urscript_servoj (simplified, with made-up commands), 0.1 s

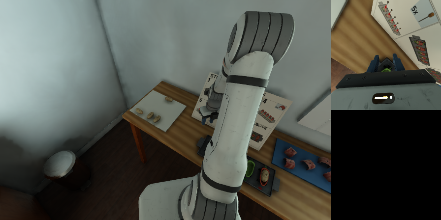R joints 24 29 124 0 27 -30, 453 -177 906, 0 0 -100, 11 -99 0, 39. Torso joints 539. Base. Head -9 48. Camera 1 138 1568, 65 -11 -75, -16 -99 0
servoj([0.4212, 0.5082, 2.1571, -0.0086, 0.4772, -0.5243])
rq_move(164)
set_torso([0.539])
set_base([0.000, 0.000, 0.0000])
set_head([-0.1602, 0.8464])

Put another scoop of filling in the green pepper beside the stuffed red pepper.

servoj([0.3019, 0.5734, 2.0171, -0.0009, 0.5527, -0.5772])
